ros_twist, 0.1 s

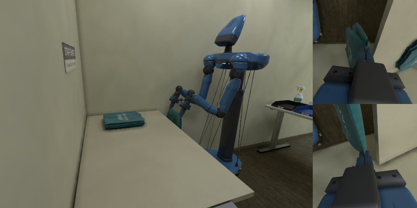R 495 -206 63, 39 4 -92, 92 8 39, 6. L 471 26 61, 39 4 -92, 92 9 39, 7. Base. Camera 1074 1376 571, -24 -93 -27, -97 25 3

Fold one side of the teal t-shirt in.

right_twist: {linear: {x: 0.031, y: 0.007, z: -0.041}, angular: {x: -0.03, y: 0.20, z: 0.00}}
right_gripper: {position: 0.004}
left_twist: {linear: {x: 0.041, y: 0.010, z: -0.040}, angular: {x: -0.01, y: 0.20, z: -0.01}}
left_gripper: {position: 0.004}
cmd_vel: {linear: {x: 0.000, y: 0.000}, angular: {z: 0.00}}
